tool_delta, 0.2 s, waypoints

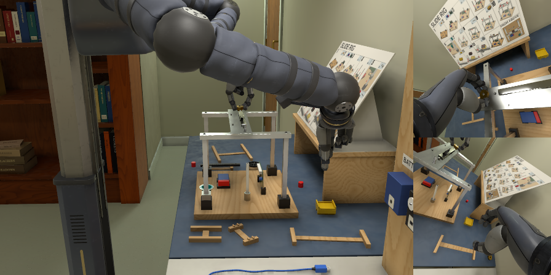R 263 329 855, 4 99 13, 29 -14 95, 44, tips 15 18 124, 24 76 125, 6 76 125, -10 40 66, -21 39 60. L 95 289 1220, 0 100 0, -95 0 -32, 16, tips 16 -31 124, 24 -62 125, 6 -63 125, -10 -43 56, -22 -41 51. Base. Camera 1362, -1 30 95, 100 2 0

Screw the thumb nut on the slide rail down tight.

R500500500500499502501t500500500i500500500m500500500r500500500l500500500 L500500500500500500486t499482494i499508497m499509496r500500500l500500500 B500500500
